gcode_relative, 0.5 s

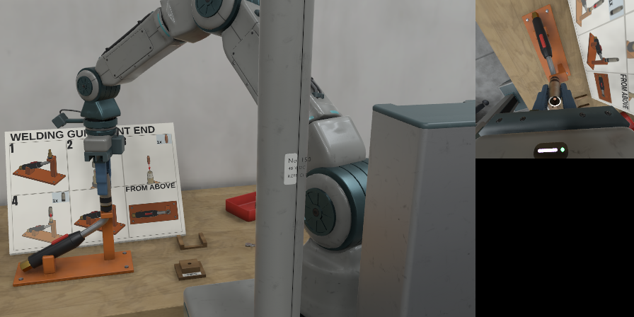R 546 327 991, 0 1 -100, 97 -25 0, 24. Base. Camera -571 330 1373, 93 -25 -28, -26 -97 1

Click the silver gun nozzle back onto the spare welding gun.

G91 G1 X-0.2 Y-0.7 Z1.6 A0.0 B0.0 C0.0 S0.0
